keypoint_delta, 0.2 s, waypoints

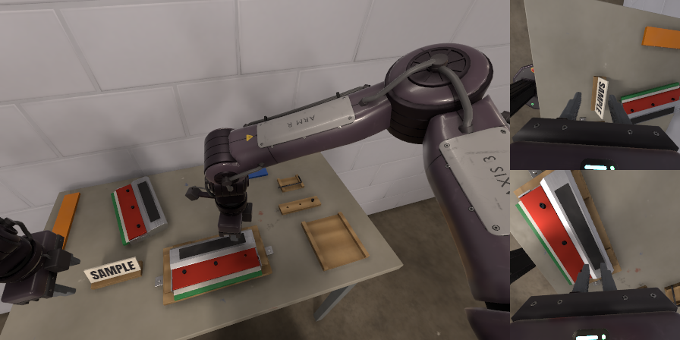R -51 533 294, 0 100 0, 7 0 100, 20. L -396 504 172, -4 99 15, -28 -16 95, 50. Base. Camera 628, 0 72 70, 100 0 0

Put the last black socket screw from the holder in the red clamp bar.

R534500521512500502490500500 L500500500500500500500500500 B500500500
